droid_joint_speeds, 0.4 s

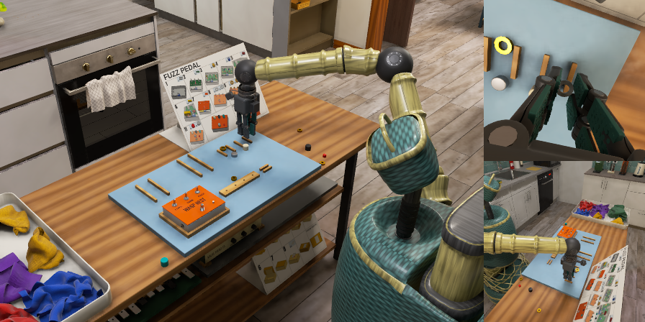R joints 139 26 44 87 -45 -78 36, 797 -154 69, 0 0 -100, 3 -100 0, 19. Torso joints 281. Base. Camera -418 999 1080, 60 -56 -57, -68 -73 0

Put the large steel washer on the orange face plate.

[0.13, -0.20, 0.14, 0.22, 0.15, 0.08, 0.34, 0.88, -0.002, 0.000, 0.000, 0.000]
